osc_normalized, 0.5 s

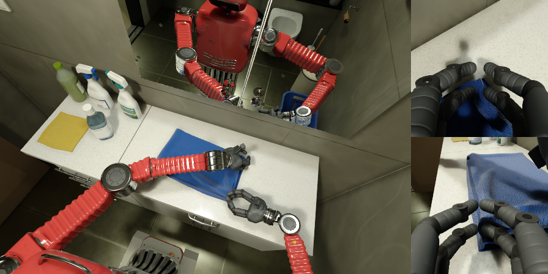R 495 -277 60, 19 92 -34, 98 -21 -1, 1, tips 18 -9 147, 18 8 147, -18 10 147, -18 -10 147. L 692 -289 55, 55 -50 -67, -67 -74 0, 8, tips 18 12 147, 18 -12 147, -18 -13 147, -18 13 147. Camera 257 -206 922, 48 11 -87, 32 -95 5

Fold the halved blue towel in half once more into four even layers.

[-0.003, -0.098, 0.053, 0.000, 0.000, 0.000, 0.78, 0.000, -0.019, 0.000, 0.000, 0.018, 0.000, 0.000, 0.013, -0.003, 0.000, -0.017, -0.001, -0.005, -0.046, 0.138, 0.000, 0.000, 0.000, 0.51, 0.000, 0.047, 0.001, 0.000, -0.054, 0.002, 0.000, -0.049, -0.005, 0.000, 0.053, 0.003]
